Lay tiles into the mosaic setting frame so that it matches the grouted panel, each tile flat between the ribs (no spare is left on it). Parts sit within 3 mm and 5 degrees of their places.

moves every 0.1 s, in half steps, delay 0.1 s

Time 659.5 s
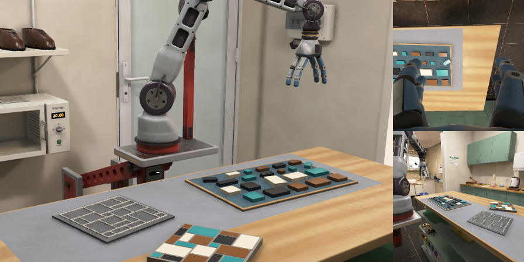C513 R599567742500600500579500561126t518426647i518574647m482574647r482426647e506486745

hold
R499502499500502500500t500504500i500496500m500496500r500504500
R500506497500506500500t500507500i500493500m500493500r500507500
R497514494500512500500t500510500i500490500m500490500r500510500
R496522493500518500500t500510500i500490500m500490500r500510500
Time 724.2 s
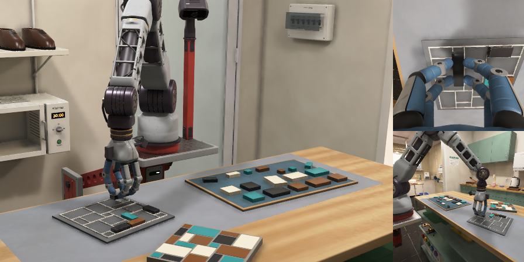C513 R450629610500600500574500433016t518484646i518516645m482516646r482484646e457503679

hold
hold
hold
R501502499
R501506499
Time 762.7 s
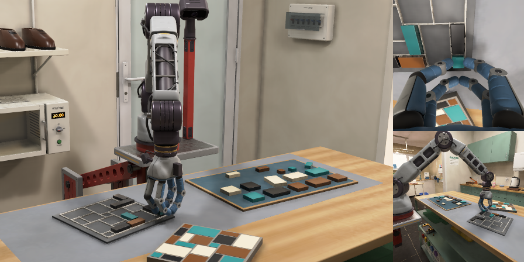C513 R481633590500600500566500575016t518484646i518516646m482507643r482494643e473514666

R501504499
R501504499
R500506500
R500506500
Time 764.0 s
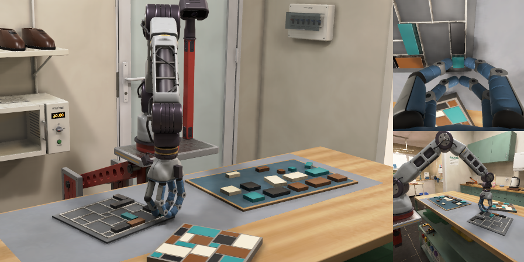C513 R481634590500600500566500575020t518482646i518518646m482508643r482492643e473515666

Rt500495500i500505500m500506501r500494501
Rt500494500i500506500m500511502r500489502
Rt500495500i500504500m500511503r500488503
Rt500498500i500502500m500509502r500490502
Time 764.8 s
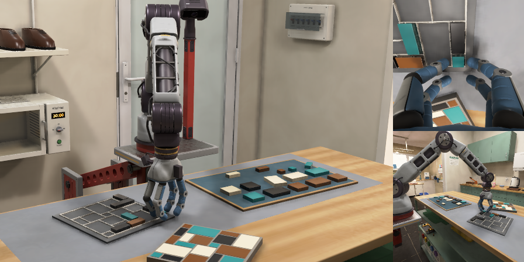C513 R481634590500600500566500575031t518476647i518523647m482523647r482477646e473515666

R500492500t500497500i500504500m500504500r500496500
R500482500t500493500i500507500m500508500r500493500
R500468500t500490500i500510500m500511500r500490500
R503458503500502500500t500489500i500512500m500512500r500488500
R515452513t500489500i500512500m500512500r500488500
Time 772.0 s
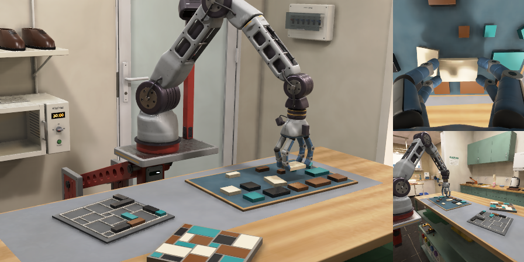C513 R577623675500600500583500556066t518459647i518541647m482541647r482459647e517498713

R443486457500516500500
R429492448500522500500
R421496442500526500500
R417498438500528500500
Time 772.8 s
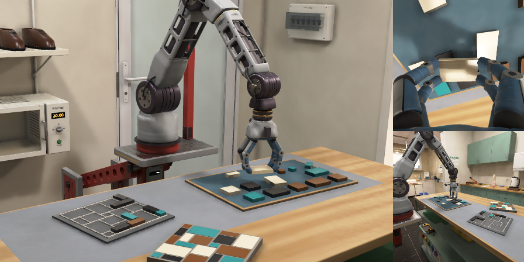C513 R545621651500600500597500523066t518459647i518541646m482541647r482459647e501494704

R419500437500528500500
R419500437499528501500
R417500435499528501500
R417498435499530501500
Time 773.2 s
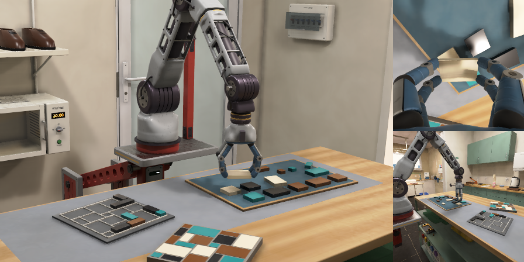C513 R530621639500600500600500505066t518459647i518541646m482541647r482459647e495494699

R417496438499530501500
R418498439500528500500
R418500439500528500500
R417500438499528501500
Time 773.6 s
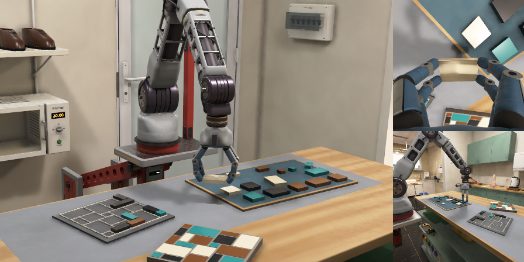C513 R510621624501600500598500481066t518459647i518541646m482541647r482459647e485496690

R417498438499528501500
R417498438499530501500
R420500438500530500500
R420498438500528500500
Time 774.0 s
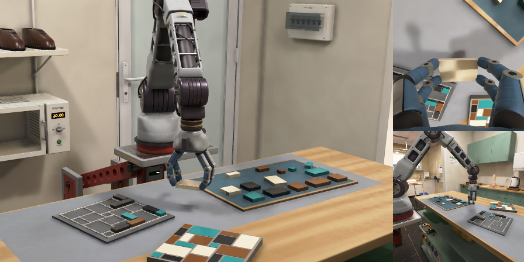C513 R493621610500600500592500460066t518459647i518541646m482541647r482459647e478500683

R420500438499528501500
R417500438500528503500
R420500438500528500500
R428506444500526500500
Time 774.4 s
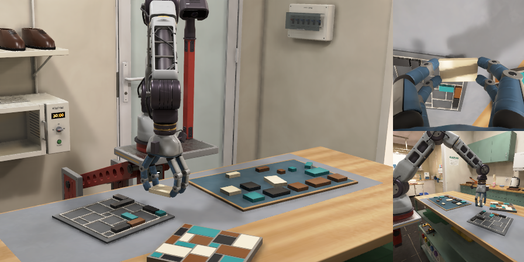C513 R477621599500600501583500444066t518459647i518541646m482541647r482459647e472504677

R442512456499520501500
R464526473499512501500
R483536491
R497534497500502500500
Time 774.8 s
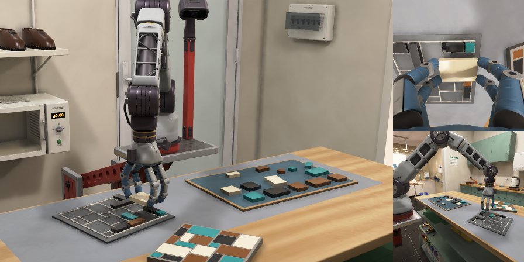C513 R467626591500600500575500434066t518459647i518541646m482541647r482459647e466511669

R500524500
R500516500
R500516500
R500514500
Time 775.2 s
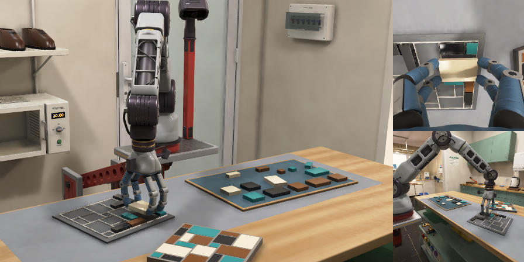C513 R467630591500600500575500433066t518459647i518541646m482541647r482459647e466513667

R500512500
R500510500
R500508500
hold
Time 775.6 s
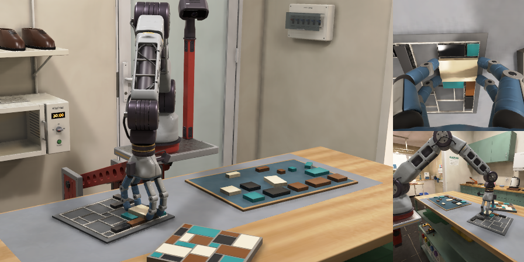C513 R467633591500600500575500433066t518459647i518541646m482541647r482459647e466514667

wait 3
R501500499
R501502499
R500504500
R500504500
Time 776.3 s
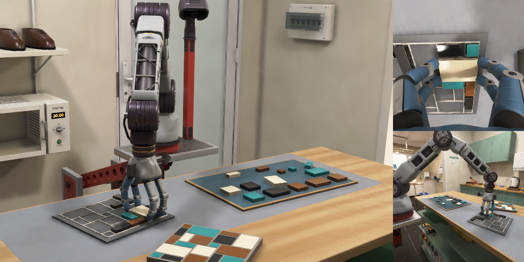C513 R467633590500600500575500433066t518459647i518541646m482541647r482459647e466514666

R500504500
hold
hold
hold
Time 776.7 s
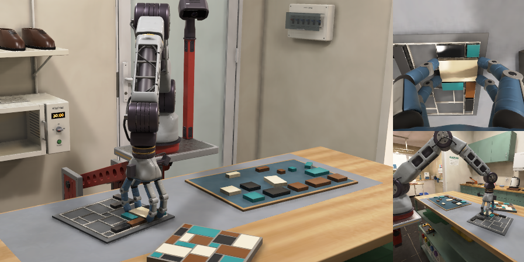C513 R467634590500600500575500433069t518457647i518542647m482542647r482458647e466515666

Rt500506499i500492499m500492499r500509499
Rt499500500i500499500m500499500r500501500
Rt500499500i500501500m500501500r500499500
Rt500499500
Ri500501500m500501500r500499500
Rt500499500i500501500m500501500r500499500
Rt500495500i500505500m500505500r500495500
Rt500493500i500506500m500506500r500494500
Rt500495500i500505500m500505500r500495500
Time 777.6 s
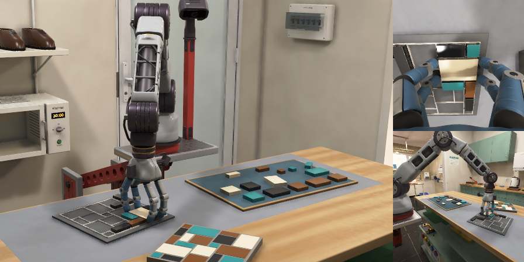C513 R467634590500600500575500433074t518455647i518545647m482545647r482455647e466514666

hold
hold
hold
R500492500t501504500i500496500m500497500r500503500
R500482500t501508500i500493500m500493500r500507500
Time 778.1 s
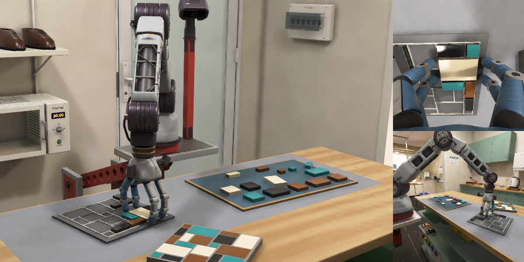C513 R467634590500600500575500433081t518451647i518548647m482548647r482452647e466514666

R500468500t500511500i500490500m500490500r500510500
R501458501t499500500i500498500m500499500r500501500
R512452510500492500500t500504500i500492500m500492500r500508500
R525456521500484500500t500501500i500499500m500499500r500501500
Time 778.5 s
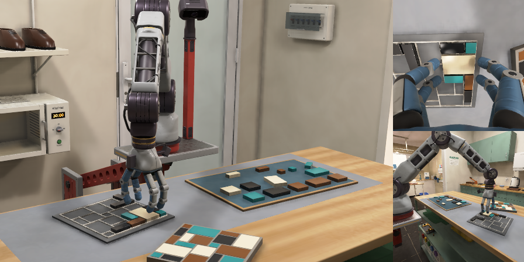C513 R468625591500600500576500435067t518458647i518541647m482542647r482458647e466510670

R539472532500476500500t500505500i500495500m500495500r500505500
R548490540500470500500t500501500i500498500
R552500544500466500500t500506499i500491499m500491499r500509499
R554502546500466500500t500501500i500499500m500499500r500501500
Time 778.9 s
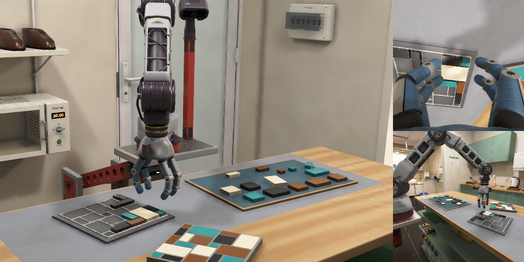C513 R477622599500600500588500452058t518462647i518536647m482536647r482464647e471504676

R555502544500466500500t500503500i500496500m500496500r500504500
R554500543500466500500t500499500i500503500m500502500r500498500
R554498543501466499500i500502500
R552500544501466499500m500502500
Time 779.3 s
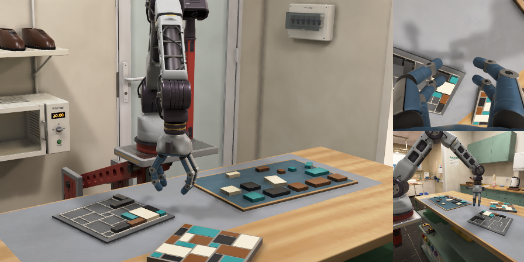C513 R489622609500600500597500476055t518464646i518535646m482535646r482465647e476500682

R554500546500466500500
R554500546501466501500
R555500544501466501500
R552500544500468500500
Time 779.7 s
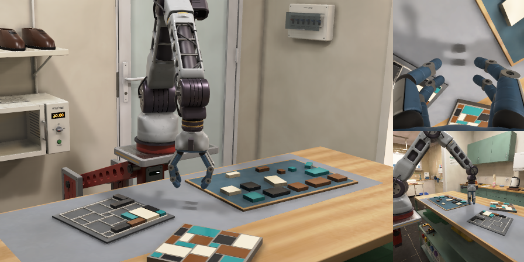C513 R499622617499600500600501498056t518464646i518536646m482536647r482464646e480498686

R552500547501468499500
R554500546501466499500
R554498543500466500500
R552500544500466500500
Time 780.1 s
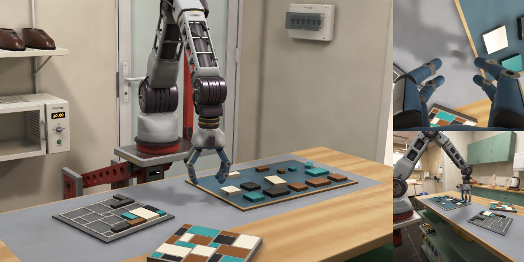C513 R512621628499600500597501526056t518464646i518536646m482536647r482464646e486495693

R554500543501466499500
R554502543501466499500
R551506543500468500500
R547514541500472500500
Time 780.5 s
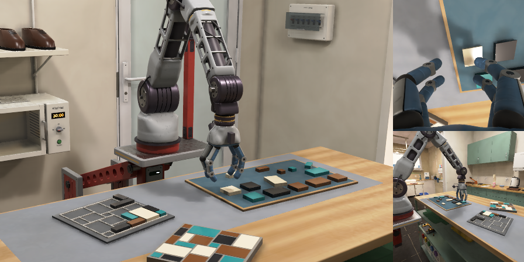C513 R523622637499600500587501549056t518464646i518536646m482536647r482464646e491494697

R530534526501480499500
R515550510501490499500
R506550503
R501538501
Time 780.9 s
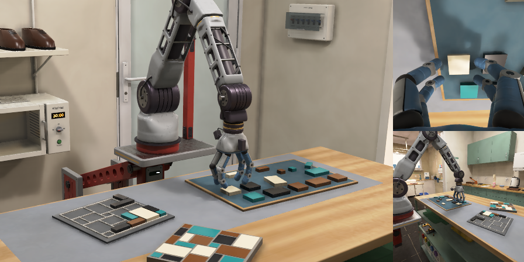C513 R527631641500600500582500557056t518464646i518536646m482536647r482464646e496497694

R500524500
R500512500
R499504501
hold
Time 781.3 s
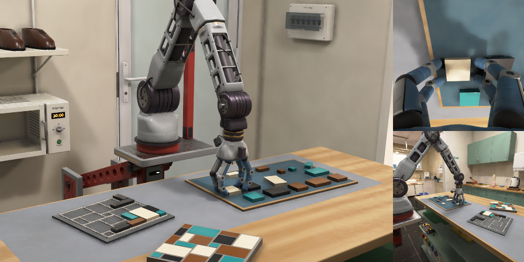C513 R527634641500600500582500557056t518464646i518536646m482536647r482464646e497498692

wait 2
Rt500503500i500497500m500497500r500503500
Rt500505500i500495500m500495500r500505500
hold
Rt500504500i500495500m500495500r500505500
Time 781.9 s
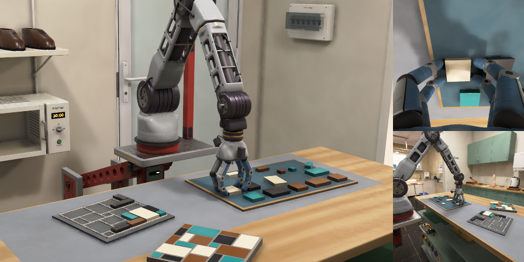C513 R527634641500600500582500557049t518468646i518532646m482532647r482468646e497498692

Rt500504500i500495500m500495500r500505500
Rt500504500
Rt500502500i500496499m500496499r500504499
Rt500506498i500490497m500490497r500510497
Rt500510497i500484495m500483495r500517495
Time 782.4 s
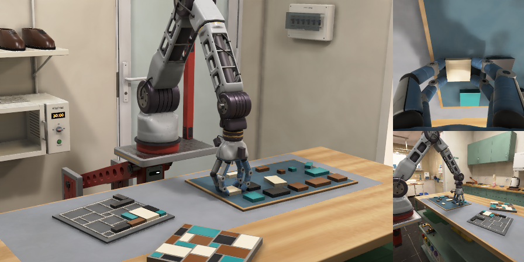C513 R527634641500600500582500557043t518470646i518529646m482529647r482470647e497498692

Rt500511497i500484496
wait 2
R500492500
R500480500
R500466500
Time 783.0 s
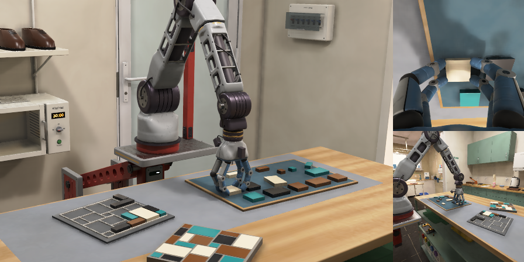C513 R527633641500600500582500557041t518471646i518528646m482528646r482471646e496497693

R497456497
R483452488500498500500
R465454481500496500500
R442472467500494500500
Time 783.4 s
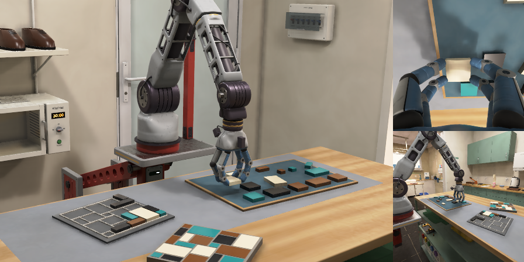C513 R526625640500600500582500557041t518471646i518528646m482528646r482471646e493495697

R421490454500494500500
R413500448500494500500
R414498449499492501500
R415498448500492503500
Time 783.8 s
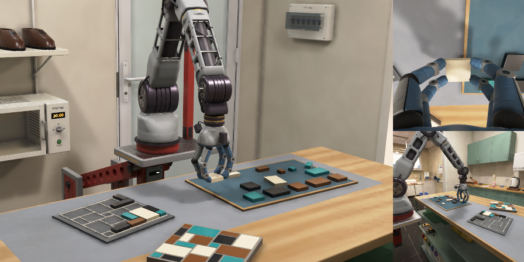C513 R509621630501600500579499561041t518471646i518528646m482528646r482471646e483494693

R414498449501492501500
R414498449500492500500
R414498449499492501500
R414500452499494501500
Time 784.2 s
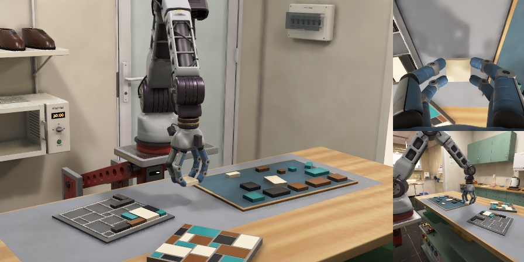C513 R490621619500600500575499566041t518471646i518528646m482528646r482471646e475496687

R414498452499494501500
R414496449500492500500
R414498449500492500500
R413496448499492501500
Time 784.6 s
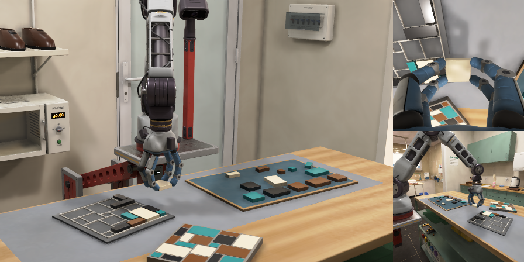C513 R472621608501600500572499570041t518471646i518528646m482528646r482471646e467500681

R414498449499492501500
R424504457499494501500
R437514465500496500500
R464528479
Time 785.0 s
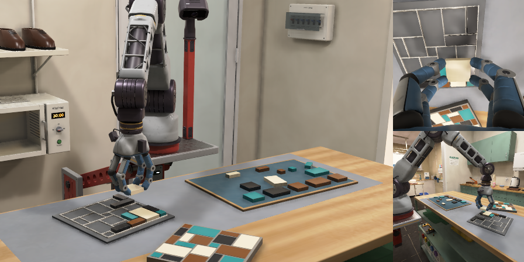C513 R456621599500600500568500573041t518471646i518528646m482528646r482471646e461504677

R483538491499498501500
R496532498
R500524500
R503518500
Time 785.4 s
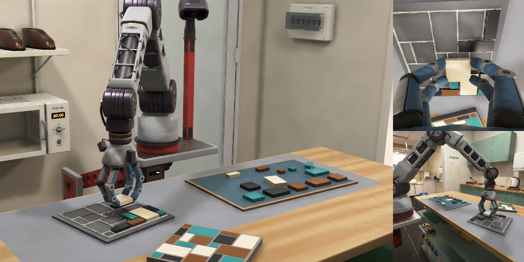C513 R451627596500600500567500574041t518471646i518528646m482528646r482471646e458508672

R501516501
R500514500
R500514500
R500512500
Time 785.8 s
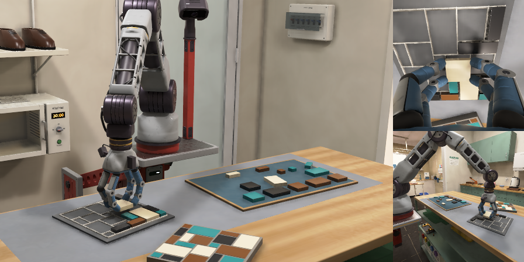C513 R451631596500600500567500574041t518471646i518528646m482528646r482471646e458510670

R499508501
R500504500
hold
hold
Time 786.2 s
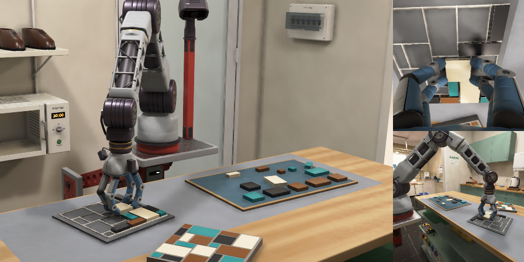C513 R451633596500600500567500574041t518471646i518528646m482528646r482471646e458511670

hold
R499502501
hold
hold
R500500500
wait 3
R500502500
hold
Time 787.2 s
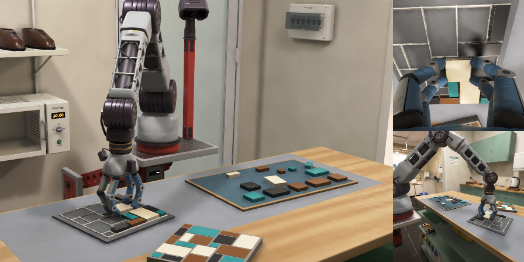C513 R451633596500600500567500574041t518471646i518528646m482528646r482471646e458511670

R500502500
R500502500
hold
R500502500
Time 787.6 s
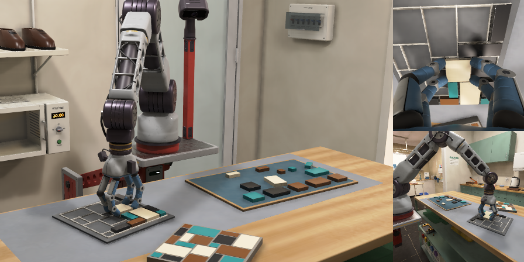C513 R451634596500600500567500574041t518471646i518528646m482528646r482471646e458511669

hold
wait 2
Rt500505499i500493499m500492499r500508499
Rt500499500i500499500m500499500r500501500
Ri500501500m500501500r500499500
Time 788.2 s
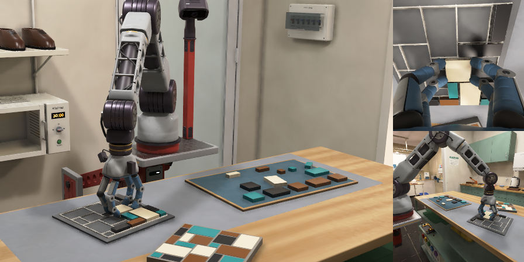C513 R451634596500600500567500574041t518471646i518528646m482528646r482471646e458511669

Rt500499500
Ri500501500m500501500r500499500
Rt500499500i500501500m500501500
Rt500496500i500504500m500504500r500496500
Ri500503500m500503500r500497500
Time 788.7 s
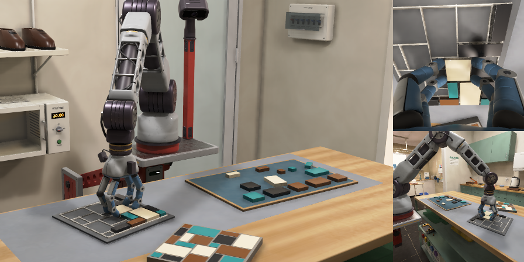C513 R451634596500600500567500574047t518468646i518531646m482531646r482469646e458511669

Rt500498500i500503500m500503500
Rt500499500i500502500m500502500r500498500
Ri500502500
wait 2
R500492500t500503500i500497500m500497500r500503500
R500480500t500506500i500493500m500493500r500507500
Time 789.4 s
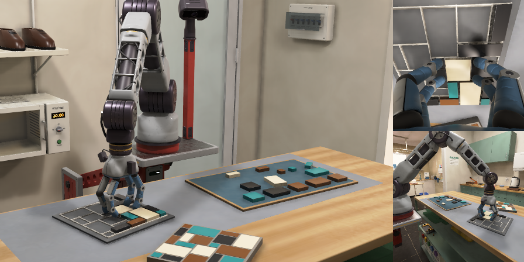C513 R451634596500600500567500574053t518465646i518534646m482534646r482465646e458511669

R500466500t500510500i500490500m500490500r500510500
R503456503t500502500i500497500m500497500r500503500
R519452515500508500500t500505499i500492498m500492498r500508498
R537458531501516499500t500501500i500499500m500499500r500501500
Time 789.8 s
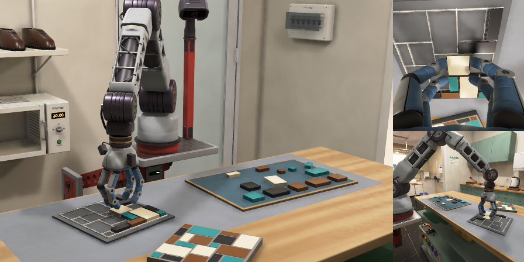C513 R451627596500600499567501574038t518473646i518527646m482527646r482473646e458508672

R558476544501526499500t500504501i500497501m500497501r500504501
R572492556500532500500t500500501i500499501m500499501r500501501
R580500562501534501500t500505499i500491498m500491498r500509498
R581498563500536500500t500501500i500499500m500499500r500501500
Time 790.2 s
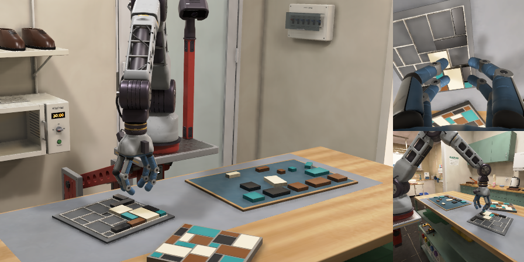C513 R463622605500600499579500561034t518475647i518525647m482524647r482476647e464501680

R581500563501536499500
R581498563501536499500
R581500563501536499500
R581500566500536500500
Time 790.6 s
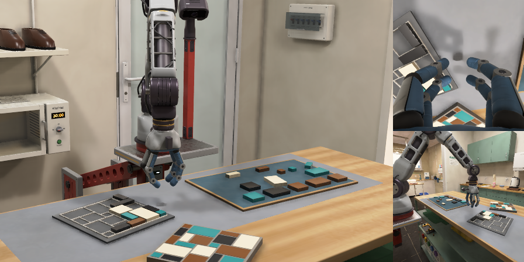C513 R480622619500600500592500538031t518476647i518523646m482522646r482477646e472495688

R581502563500536500500
R582500561501536499500
R582498561501534499500
R581500563501534499500
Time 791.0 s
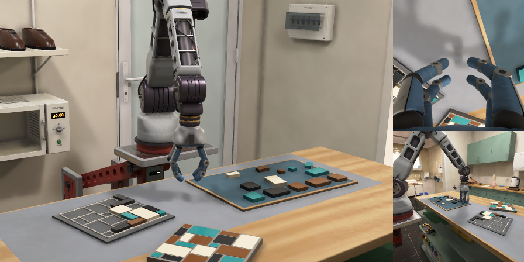C513 R497622633499600500599501512031t518476647i518523647m482523647r482477647e479491696

R580500565501536499500
R580500565501536499500
R581500563500536500500
R583500562499536499500
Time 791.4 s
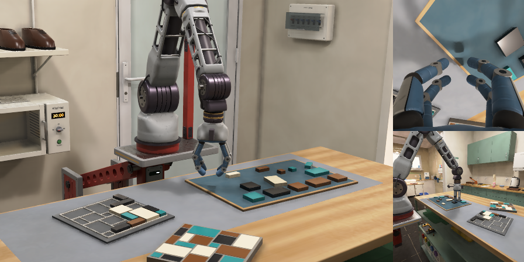C513 R517622648499600500599501483031t518476647i518523647m482523647r482477647e488489705

R583500565501536499500
R581498563501536499500
R581498563501536499500
R581500563501536499500
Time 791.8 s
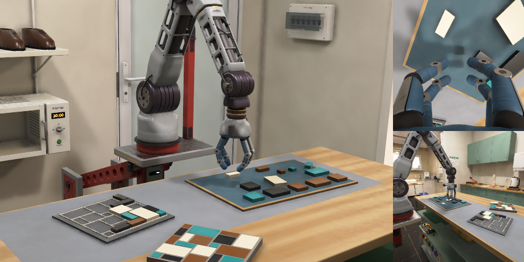C513 R532622660499600500592501461031t518476647i518523647m482523647r482477647e493489710

R581502563501536499500
R580502565499536499500
R580500565499536499500
R580500565501536499500
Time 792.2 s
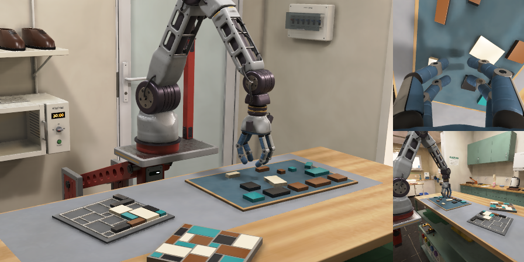C513 R552622676499600499576500435031t518476647i518523647m482523647r482477647e503490717

R577504559501534499500
R568514554501530499500
R548534537501520499500
R525550518501510499500
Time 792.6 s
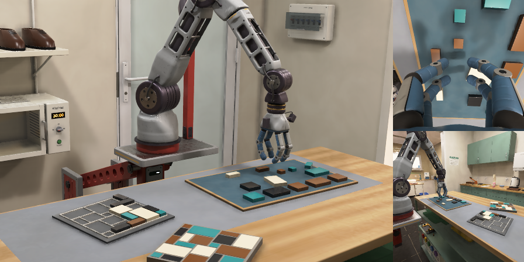C513 R566623687499600500561500421031t518476647i518523647m482523647r482477647e510492720

R510552505
R501540501
R500524500
R500512500
